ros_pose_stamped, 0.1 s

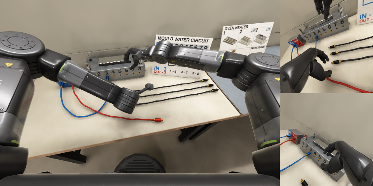R 567 59 204, 10 46 -88, 80 48 34, 34, tips 14 23 125, 24 71 125, 6 72 125, -10 40 66, -21 39 60. L 381 56 93, 6 -15 -99, -86 -52 2, 31, tips 15 -24 124, 24 -70 125, 6 -70 125, -10 -40 66, -21 -39 59. Base. Head 0 52. Camera 70 0 590, 61 0 -79, 0 -100 0
right_pose: {position: {x: 0.5672, y: 0.0592, z: 0.2044}, orientation: {x: -0.450, y: -0.859, z: -0.234, w: 0.066}}
right_gripper: {position: 0.0336}
right_thumb: {thumb_x: 0.0144, thumb_y: 0.0228, thumb_z: 0.1247}
right_index: {index_x: 0.0238, index_y: 0.0712, index_z: 0.1253}
right_middle: {middle_x: 0.0063, middle_y: 0.0716, middle_z: 0.1254}
right_ring: {ring_x: -0.0099, ring_y: 0.0399, ring_z: 0.0657}
right_little: {little_x: -0.0213, little_y: 0.0391, little_z: 0.0597}
left_pose: {position: {x: 0.3807, y: 0.0555, z: 0.0934}, orientation: {x: 0.868, y: -0.490, z: 0.062, w: 0.049}}
left_gripper: {position: 0.0311}
left_thumb: {thumb_x: 0.0147, thumb_y: -0.0240, thumb_z: 0.1242}
left_index: {index_x: 0.0237, index_y: -0.0699, index_z: 0.1254}
left_middle: {middle_x: 0.0063, middle_y: -0.0702, middle_z: 0.1248}
left_ring: {ring_x: -0.0101, ring_y: -0.0402, ring_z: 0.0659}
left_little: {little_x: -0.0211, little_y: -0.0394, little_z: 0.0592}
base: {forward: 0.0000, left: 0.0000, turn_left: 0.000}
head: {pan: -0.001, tilt: 0.909}

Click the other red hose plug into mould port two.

right_pose: {position: {x: 0.5671, y: 0.0594, z: 0.2044}, orientation: {x: -0.450, y: -0.859, z: -0.234, w: 0.065}}
right_thumb: {thumb_x: 0.0145, thumb_y: 0.0225, thumb_z: 0.1248}
right_index: {index_x: 0.0242, index_y: 0.0716, index_z: 0.1256}
right_middle: {middle_x: 0.0063, middle_y: 0.0713, middle_z: 0.1260}
right_little: {little_x: -0.0211, little_y: 0.0395, little_z: 0.0595}
left_pose: {position: {x: 0.3637, y: 0.0127, z: 0.0923}, orientation: {x: 0.822, y: -0.565, z: 0.062, w: 0.036}}
left_gripper: {position: 0.0314}
left_thumb: {thumb_x: 0.0148, thumb_y: -0.0238, thumb_z: 0.1242}
left_index: {index_x: 0.0237, index_y: -0.0701, index_z: 0.1253}
left_ring: {ring_x: -0.0102, ring_y: -0.0402, ring_z: 0.0659}
left_little: {little_x: -0.0215, little_y: -0.0395, little_z: 0.0585}
